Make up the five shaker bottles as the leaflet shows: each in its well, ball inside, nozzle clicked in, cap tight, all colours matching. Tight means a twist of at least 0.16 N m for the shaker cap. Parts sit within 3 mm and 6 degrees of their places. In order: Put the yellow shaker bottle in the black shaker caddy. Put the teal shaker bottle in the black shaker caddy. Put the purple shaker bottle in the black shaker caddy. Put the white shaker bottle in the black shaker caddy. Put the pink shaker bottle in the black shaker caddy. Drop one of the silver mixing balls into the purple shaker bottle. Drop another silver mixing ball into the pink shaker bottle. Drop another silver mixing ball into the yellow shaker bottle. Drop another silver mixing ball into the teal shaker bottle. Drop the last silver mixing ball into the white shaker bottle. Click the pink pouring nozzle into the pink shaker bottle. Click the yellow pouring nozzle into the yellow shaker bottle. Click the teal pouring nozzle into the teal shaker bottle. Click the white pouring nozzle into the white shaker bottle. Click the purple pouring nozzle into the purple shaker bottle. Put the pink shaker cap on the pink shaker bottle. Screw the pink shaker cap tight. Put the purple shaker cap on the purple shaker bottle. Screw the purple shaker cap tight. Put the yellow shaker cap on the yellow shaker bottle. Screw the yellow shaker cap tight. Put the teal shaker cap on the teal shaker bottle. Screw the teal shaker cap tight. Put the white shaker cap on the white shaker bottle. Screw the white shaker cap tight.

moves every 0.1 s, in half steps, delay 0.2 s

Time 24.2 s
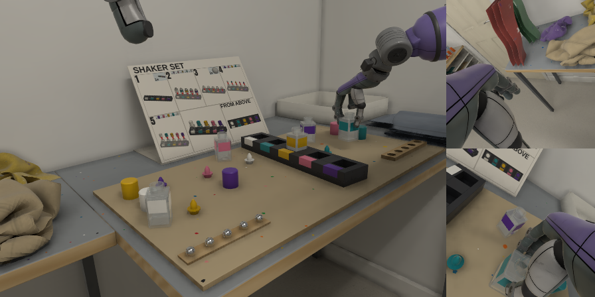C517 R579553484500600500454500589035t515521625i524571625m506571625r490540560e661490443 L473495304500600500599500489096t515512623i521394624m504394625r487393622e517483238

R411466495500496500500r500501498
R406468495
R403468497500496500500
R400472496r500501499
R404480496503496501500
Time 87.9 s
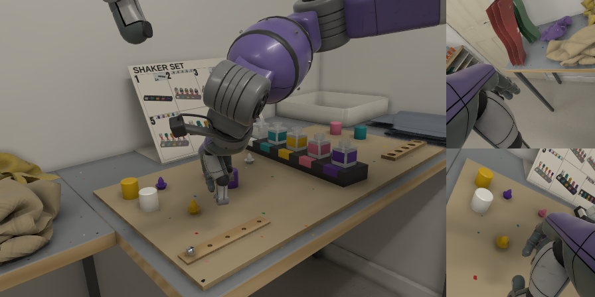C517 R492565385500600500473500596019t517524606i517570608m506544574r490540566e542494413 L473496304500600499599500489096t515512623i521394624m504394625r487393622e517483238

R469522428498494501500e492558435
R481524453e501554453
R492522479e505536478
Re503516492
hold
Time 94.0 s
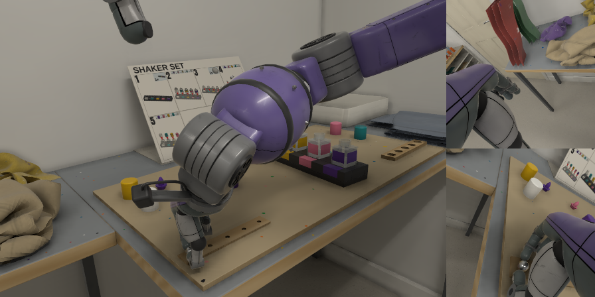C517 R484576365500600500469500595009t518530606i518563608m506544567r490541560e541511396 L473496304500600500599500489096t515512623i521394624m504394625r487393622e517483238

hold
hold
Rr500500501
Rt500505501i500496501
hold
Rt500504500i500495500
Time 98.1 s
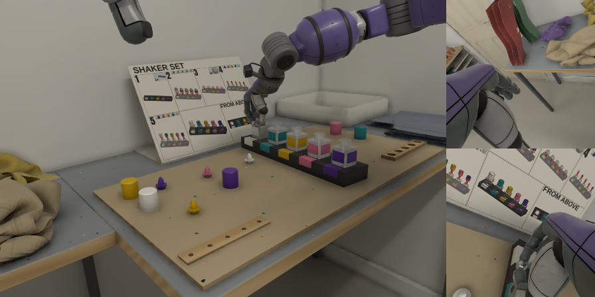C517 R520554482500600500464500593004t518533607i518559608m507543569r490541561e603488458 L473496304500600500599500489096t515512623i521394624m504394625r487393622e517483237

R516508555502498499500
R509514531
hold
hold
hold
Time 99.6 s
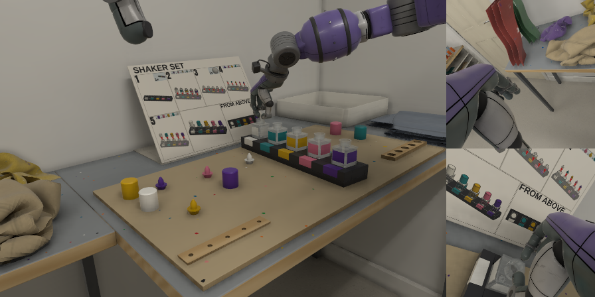C517 R526554500501600500463500593012t518528607i517565608m507543571r490540563e607488459 L473496304500600500599500489096t515512623i521394624m504394625r487393622e517483237

Rm500500502
Rr500500501
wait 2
R500486500t500500499
R500464500
R501450497
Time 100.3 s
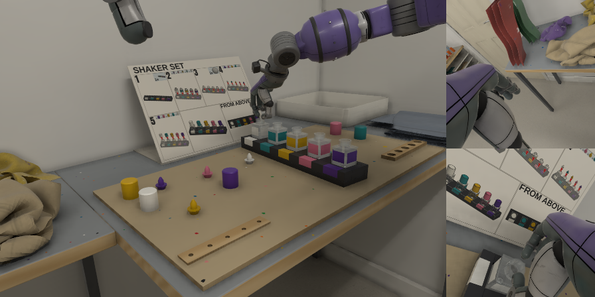C517 R526554500501600500463500593013t518527607i517566608m507543574r490540566e607488459 L473496304500600500599500489096t515512623i521394624m504394625r487393622e517483237

R501454497
R499466498
R500484500
hold
hold
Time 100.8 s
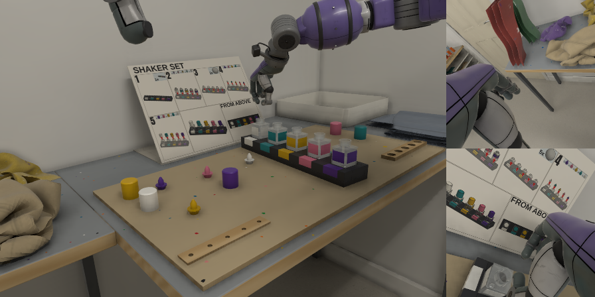C517 R526544499500600500463500593012t518527606i517566608m507543574r490540566e608485459 L473496304500600500599500489096t515512623i521394624m504394625r487393622e517483237

hold
Rt500499502i500501502m500500501
Rt500493509i500509510m499501511
Rt500480517i502524517m498511532
Rt499470516i502533513m499539547
Rt498470507i505528504m501559537
Rt498480500i506514499m502544517
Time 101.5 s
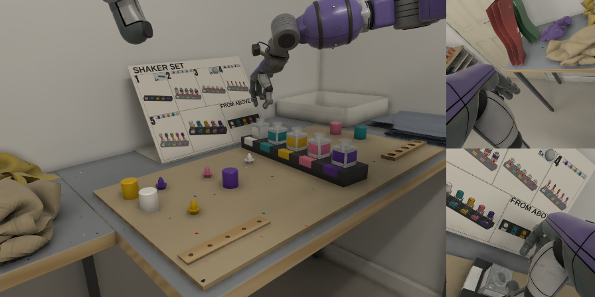C517 R526544499501600500463500593050t518508623i518591626m505555608r490540566e608485459 L473496304500600500599500489096t515512623i521394624m504394625r487393622e517483237

Rt498490498i504505499m501526502
Rm500511500
Rm500507500
hold
hold
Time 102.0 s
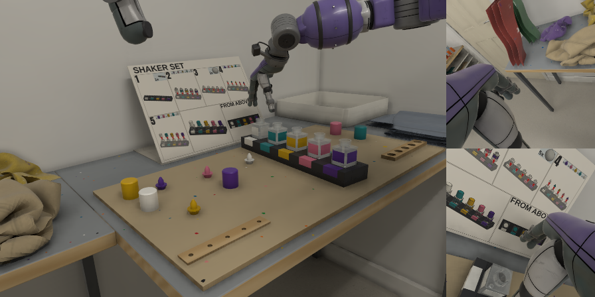C517 R526544499501600500463500593096t515488623i523606624m506606626r490540566e608485459 L473496304500600500599500489096t515512623i521394624m504394625r487393622e517483237

R488494484
R473490464498502501500
R458502443500508500500
R448518427500516500500t500507502i500497501m500497500
R443530421500520500500t500513501i500492501m500492500
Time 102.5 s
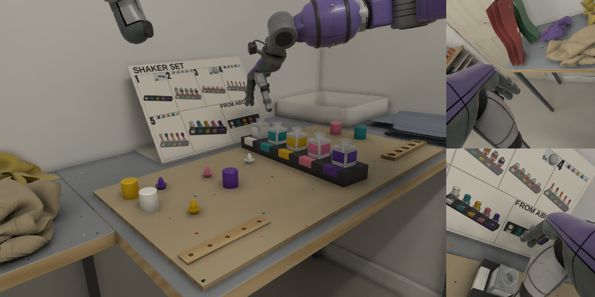C517 R521543493500600500465500594096t515488623i523606624m506606625r490540566e605485459 L473496304500600500599500489096t515512623i521394624m504394625r487393622e517483237

R441530422500520500500t500515501i500489501m500488500e422506483
R442530424500520500500t500511500i500488500m500488500
R443526426500520500500t500510500i500489500m500488500
R445526425500520500500t500513500i500489500m500488500
R442528419500520500500t500513500i500489500m500488500
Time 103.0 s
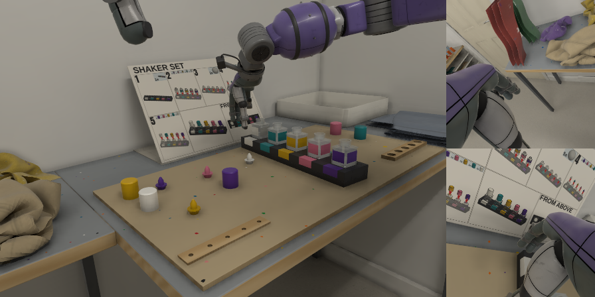C517 R506551473500600500483500599070t515505625i523590626m506591625r490540566e585488454 L473496304500600499599500489096t515512623i521394624m504394625r487393622e517483238

R443530421500520500500t500511500i500489500m500488500
R445534420500520500500t500509500i500488500m500488500
R448532427500520500500t500509500i500488500m500488500
R451530433500520500500t500499500i500498500m500498500
R462530450t501503499i500498499m500498499r500500499
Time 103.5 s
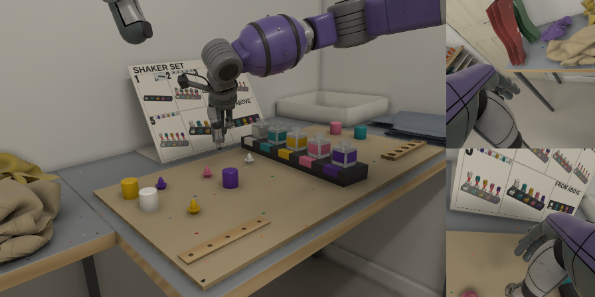C517 R492559453500600500501500600034t515523625i523572626m506572626r490540566e565494441 L473496304500600499599500489096t515512623i521394624m504394625r487393622e517483238

R478528469500504500500t500501500i500497500m500497500r500500501
R490520485t500504500i500495500m500495500r500500501
Rt500504500i500496500m500496500
Ri500499499r500500499
Rt500504499i500499499m500498499r500500497
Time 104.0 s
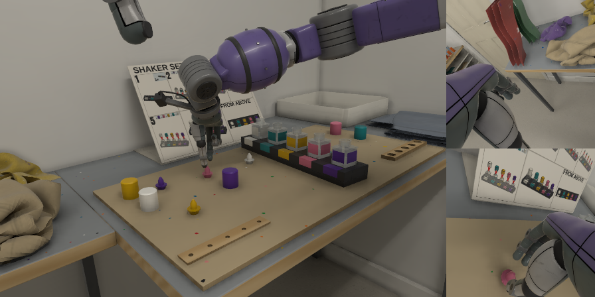C517 R486564445500600500507500600025t515527624i523567625m506566625r490540567e557498433 L473496304500600500599500489096t515512623i521394624m504394625r487393622e517483238

R500502500t500501500i501500500m500499500r500500499
R500510500t500504499i500498500m500498499
R500520500t501507498i500496500m500497499r500501498
R503524501t500499500i500500501m500501500r500500501
R504522500t500500501i500501500m500500501r500500501
R504516500t500503500i500499500m500498500r500500499
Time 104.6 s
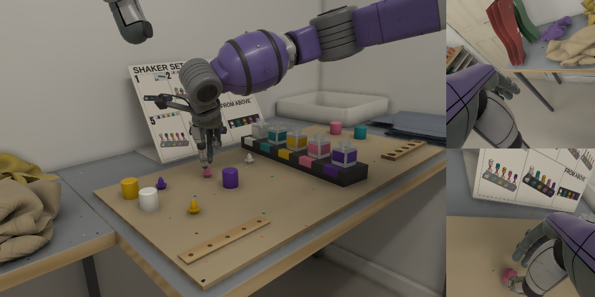C517 R486567445500600500507500600016t516533623i524564625m506563624r490541564e557499433 L473496304500600500599500489096t515512623i521394624m504394625r487393622e517483238

R504510498t500502501i500495500m500496501r500500501
Rt500503500i500496500m500496500
Rt499502500i500496500m500496500
Rt499503500i500495500m500495500
Rt500503500m500495500
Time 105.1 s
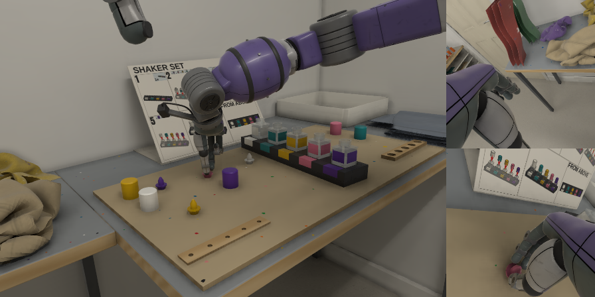C517 R487570445500600500507500600012t516534624i524561625m506561625r490540566e557500433 L473496304500600500599500489096t515512623i521394624m504394625r487393622e517483237

R500502500t500503500i500495500m500495500
R499502498t500501500i500499500m500499500
Rt501505499i499498499m500499499r500500499
Rt501509497i499496498m500497498r500500497
Rt501511496i499495498m500495497
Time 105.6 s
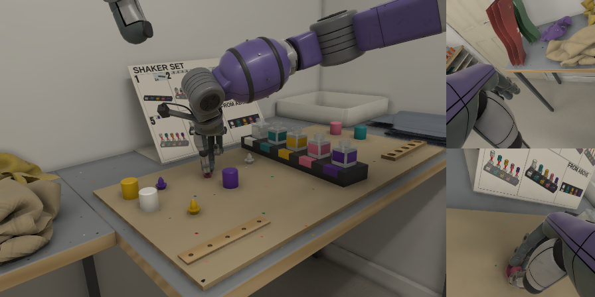C517 R487570445500600500507500600007t515535624i524557626m506556626r490540566e557500433 L473496304500600500599500489096t515512623i521394624m504394625r487393622e517483238

R502502499r500500497
Rt501510497i499494498m499494498r500500497
hold
R503498501r500500497
R512482501
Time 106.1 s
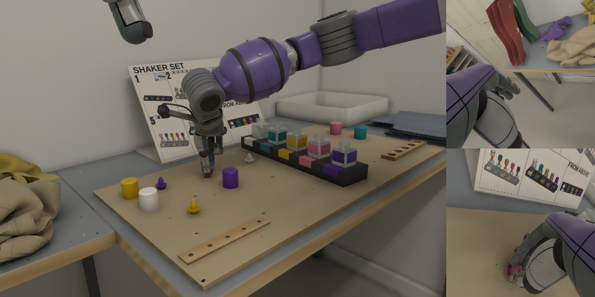C517 R487570445500600500507500600004t515537624i524557625m506556625r490540562e557501433 L473496304500600500599500489096t515512623i521394624m504394625r487393622e517483237

R528464502m500496498r500501497
R556452505
R582452508
R601456510500502500500i498494498r500501498
R605460508
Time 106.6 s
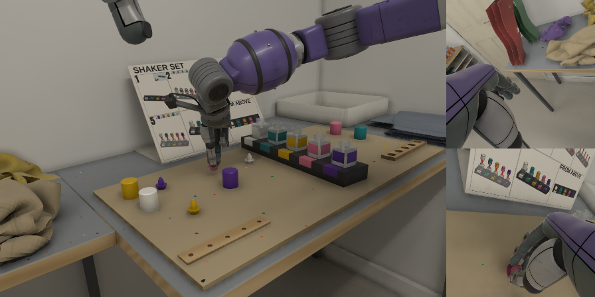C517 R496563445500600500507500600004t515537624i524557625m506555625r490541558e567496443 L473496304500600500599500489096t515512623i521394624m504394625r487393622e517483237

R606460510499502498500
R604460511
R604460511
R605458508497502499500
R605456508
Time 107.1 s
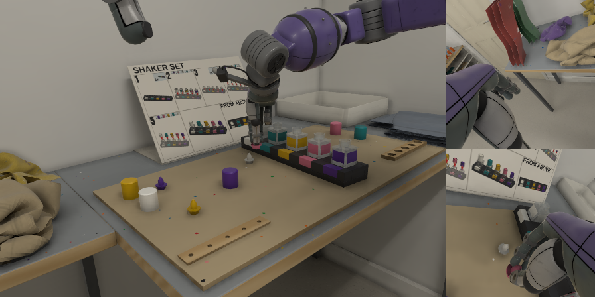C517 R522552448499600500508500600004t515537624i524557625m506555625r490542556e590490455 L473496304500600500599500489096t515512623i521394624m504394625r487393622e517483237

R606460507499502498500
R605474508
R589490509499502498500
R560512508
R531526505
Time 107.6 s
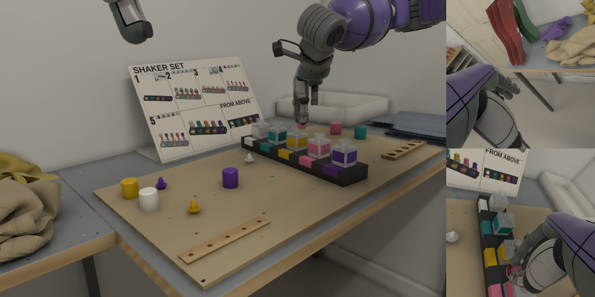C517 R549543450499600500509500600004t515537624i524557625m506555625r490542556e616486459 L473496304500600500599500488096t515512623i521394624m504394625r487393622e517483237

R511522504
R503510501499500498500
hold
hold
hold
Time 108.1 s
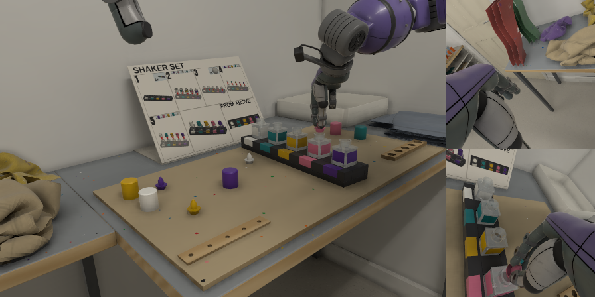C517 R555547451499600499509501600004t515537624i524557625m506555625r490542556e620487459 L473496304500600500599500489096t515512623i521394624m504394625r487393622e517483237

R497502499
R497506499
R497510499t500510497r500501500
R500510500
R500512500
R502514499
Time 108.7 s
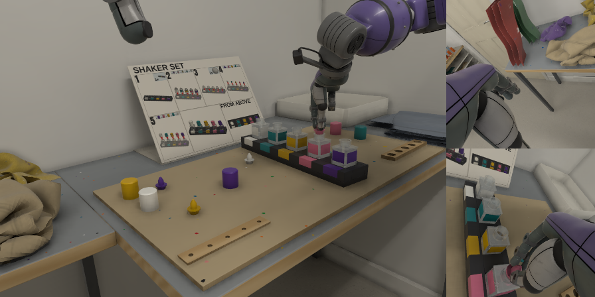C517 R555548450500600499509501600004t515537624i524557625m506555625r490543556e619488459 L473496304500600500599500489096t515512623i521394624m504394625r487393622e517483237

R501516497
R500518500500500500500
R500520500
R502520499
hold
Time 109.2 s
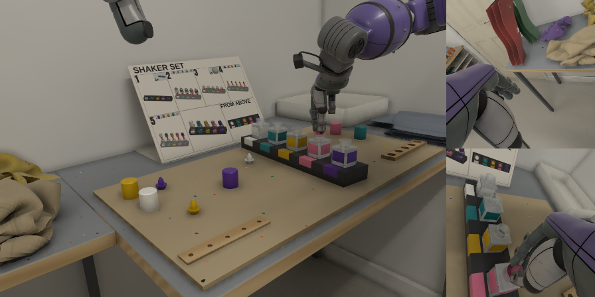C517 R555550450499600500509500600004t514537624i523556625m506555625r490543556e619489459 L473496304500600500599500489096t515512623i521394624m504394625r487393622e517483238

Rt500508498i499496499m500498500
R500512500t500503500i500499500m500499500
R500508500t500499500i500501500m500501500
R500502500t500499500i500502500
Rt500498499i500503500m500502500
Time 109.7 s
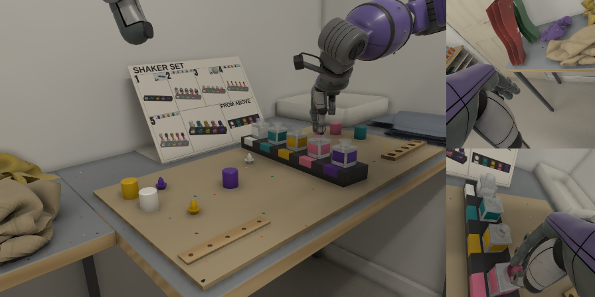C517 R555550450499600500509500600005t514536625i523556625m505555625r490543556e619489459 L473496304500600500599500489096t515512623i521394624m504394625r487393622e517483237

Rt500498499i500503500m500503500
Rt500494500i500507500m500508500r500499501
Rt501493501i500510501m500512501r500499505
Ri500511501m501510501r500499505
Rt501497500i500510501r500499505
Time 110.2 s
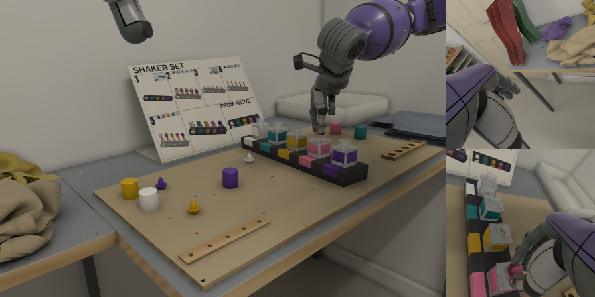C517 R555550450499600500509501600017t514530624i523562624m505563624r490542558e619489459 L473496304500600500599500489096t515512623i521394624m504394625r487393622e517483237

Ri500502500m501502500r500499505
Ri500498500m500499500r500499504
Ri500496500r500499503
hold
R500498500m500499500
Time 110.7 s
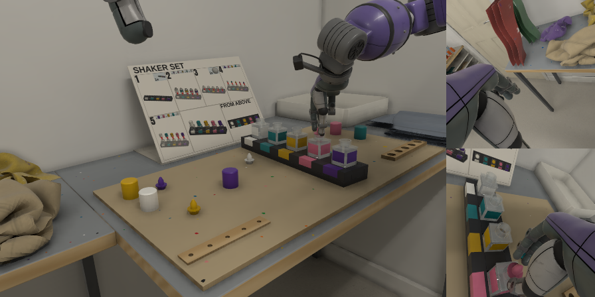C517 R555550450499600499509501600026t515527624i523568625m506568625r490541565e619489459 L473496304500600500599500489096t515512623i521394624m504394625r487393622e517483238

R496478497
R492454493
R468454476e459482503
R442472460e417490499
R423496449e392496494
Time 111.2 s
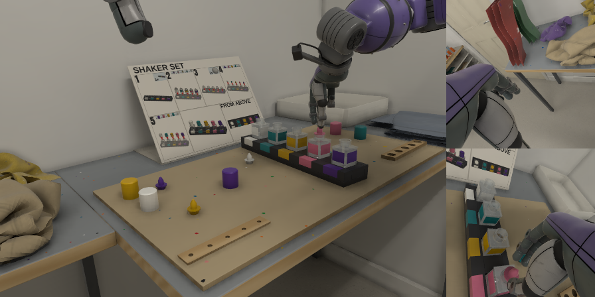C517 R552544448499600499509501600025t515527624i523567625m506567625r490540566e616486459 L473495304500600500599500489096t515512623i521394624m504394625r487393622e517483238

R419516444e386488485
R415524442500498500500e380472475
R413524438e379464464
R411526437500498500500e380460452
R409524438t500501500i500499500m500499500e386468441
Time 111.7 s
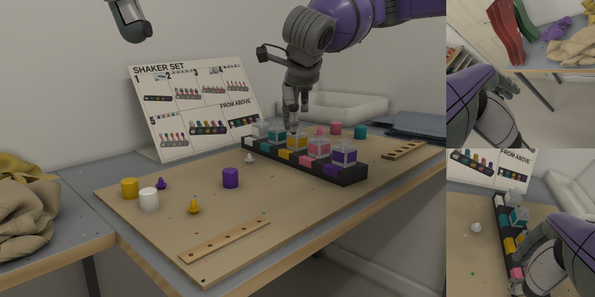C517 R531547434500600500509500600025t515527624i523567625m506567625r490540566e586482454 L473496304500600499599500489096t515512623i521394624m504394625r487393622e517483238

R409524438t500502500e397490437
R411524437t500500501e411512437
R413524438t500502500i500499500m500499500e417522432
R415524437500498500500t500499500
R413524438t500500499
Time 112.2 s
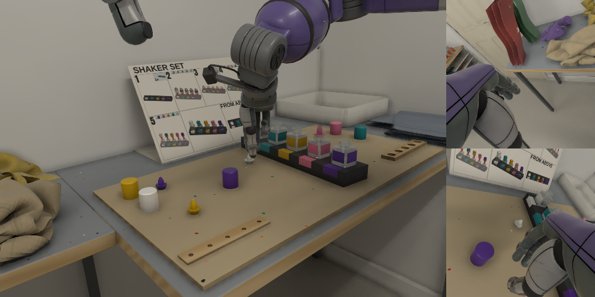C517 R508553418500600500508500600023t515528625i523566625m506566625r490540566e560480438 L473496304500600499599500489096t515512623i521394624m504394625r487393622e517483238

R411528437501498502500t500499500
R415528442
R426530445501498502500
R448530463
R467532478
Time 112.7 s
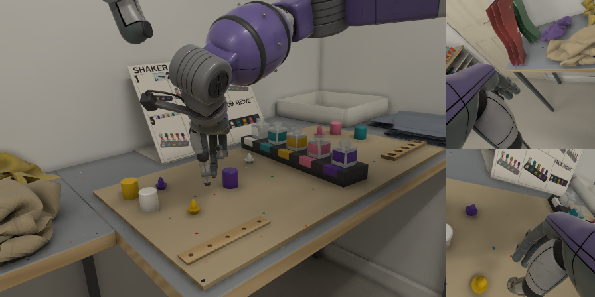C517 R488559404501600500508500600023t515528624i523565625m506565625r490540566e546486420 L473496304500600499599500489096t515512623i521394624m504394625r487393622e517483238

R483524493
hold
hold
hold
R503510505
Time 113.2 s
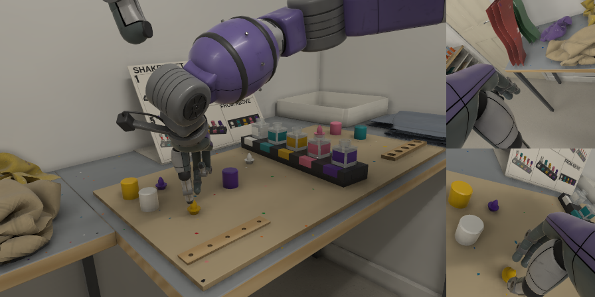C517 R482564399500600500507500600023t515528624i523565625m506565625r490540566e541491410 L473496304500600500599500489096t515512623i521394624m504394625r487393622e517483238

R506520508
R505526506
R502522504t500503500i500497500m500497500
R500516500t500505500i500495500m500495500
R500508500t500505500m500495500
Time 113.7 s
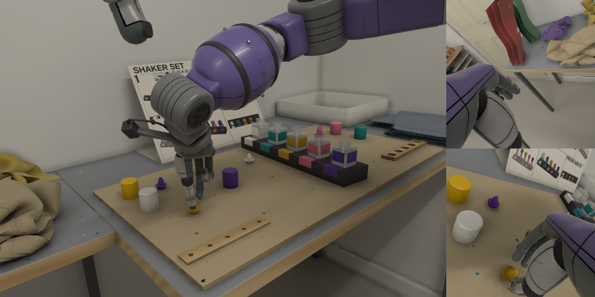C517 R483569401500600500507500600021t515528624i523564625m506565625r490540566e541494410 L473496304500600500599500489096t515512623i521394624m504394625r487393622e517483238

R499504498t500505500i500495500m500495500
Rt500504500i500495500m500495500
Rt500504500i500495500m500495500
Rm500495500
R501502502t500499500i500500499m500495500
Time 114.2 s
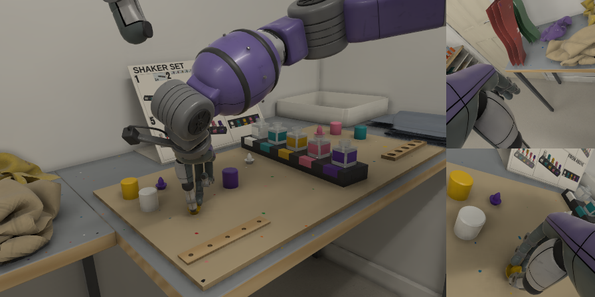C517 R483570401500600500507500600008t515534625i523557626m506556625r490540566e541494410 L473496304500600500599500489096t515512623i521394624m504394625r487393622e517483238

Rt500504499i500497499m500499499
Rt501509497i499495498m500498498r500500499
Rt501511497r500500497
R500502500
Rm500497499r500500497
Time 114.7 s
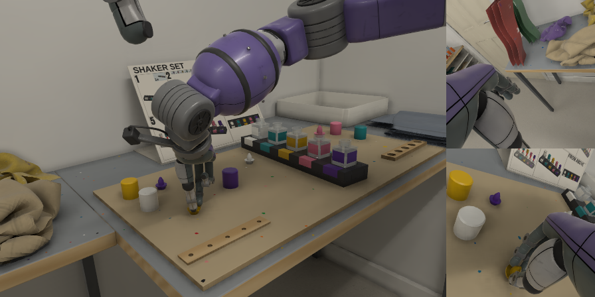C517 R483570401500600500507500600005t515535624i524556625m506555625r490540564e541494410 L473496304500600500599500489096t515512623i521394624m504394625r487393622e517483238

R503498501r500500497
R508480507t501510497i499494498m499496498
R517458516t501511497r500500497
R535444539
R553444561t502511496m500496498r500501497
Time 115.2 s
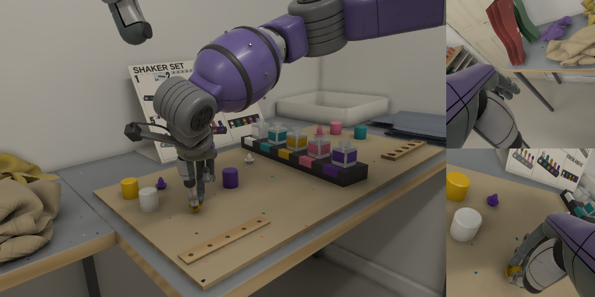C517 R484566402500600500507500600005t515536624i524556625m506555625r490540560e542491414 L473496304500600500599500489096t515512623i521394624m504394625r487393622e517483238

R562458574497502499500i499493498
R565472577
R570482577499502498500r500501499
R571482576502502499500
R571482576
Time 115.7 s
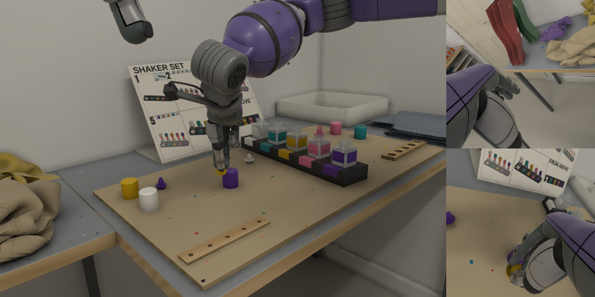C517 R500556420499600499508501600004t515537624i525557626m506554625r490541557e556482435 L473496304500600500599500488096t515512623i521394624m504394625r487393622e517483237

R575478579499502498500i497492497r499501499
R574478577499504498500
R573478575
R573476580
R573476580e600482540
